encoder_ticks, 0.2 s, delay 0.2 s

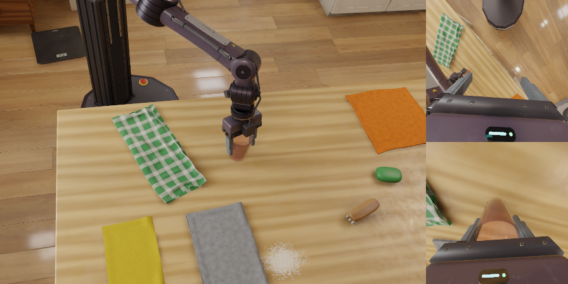R joints 82 10 -113 20 -64 12 134, 702 -270 60, 18 -8 -98, 44 90 0, 71. L joints 142 -10 -128 65 -75 66 155, 512 -33 430, 0 0 -100, 0 100 0, 110. Torso joints 758. Camera 960 -1002 1101, -26 53 -80, 83 55 10
2980,2158,764,2280,1321,2180,3569,71,3669,1934,592,2784,1191,2795,3808,110,758

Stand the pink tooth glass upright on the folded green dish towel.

3025,2208,804,2370,1281,2136,3580,65,3669,1934,593,2784,1191,2795,3808,110,758
